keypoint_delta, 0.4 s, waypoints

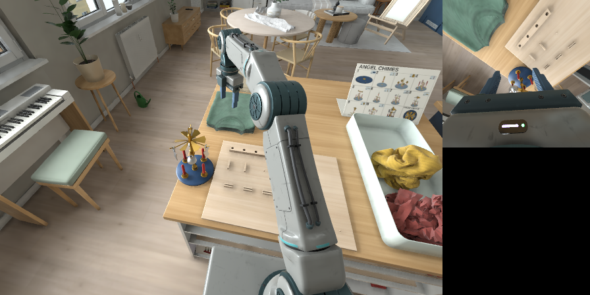R 31 472 686, 0 100 0, 56 0 -83, 70. Base. Head 10 48. Camera 783, 0 74 67, 100 0 0

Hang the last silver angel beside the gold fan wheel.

done
